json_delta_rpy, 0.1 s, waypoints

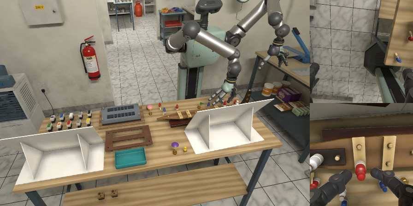R 511 2 105, 0 -6 -100, 1 -100 6, 28, tips 0 -24 145, 23 98 133, 0 22 146, -23 103 129. L 418 344 266, 0 0 -100, 0 -100 0, 126, tips 0 76 145, 23 -102 129, 0 -74 147, -23 -102 129. Base. Camera 1442 -633 850, -80 15 -58, 20 98 -3

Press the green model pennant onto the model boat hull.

{"right": {"position": {"x": 0.6, "y": -0.4, "z": 28.5}, "rotation": {"roll": 0.6, "pitch": 0.2, "yaw": -0.1}, "thumb": {"thumb_x": 0.0, "thumb_y": -0.1, "thumb_z": -0.1}, "index": {"index_x": 0.0, "index_y": 4.6, "index_z": -4.7}, "middle": {"middle_x": 0.0, "middle_y": 0.2, "middle_z": 0.0}, "ring": {"ring_x": 0.0, "ring_y": 0.0, "ring_z": 0.2}}, "left": {"position": {"x": -0.1, "y": -0.7, "z": 0.2}, "rotation": {"roll": 0.1, "pitch": -0.1, "yaw": 0.0}, "thumb": {"thumb_x": 0.0, "thumb_y": 0.2, "thumb_z": -0.1}, "index": {"index_x": 0.0, "index_y": -0.7, "index_z": -0.5}, "ring": {"ring_x": 0.0, "ring_y": -0.7, "ring_z": -0.5}}, "base": {"forward": 0.0, "left": 0.3, "turn_left": 0.0}}
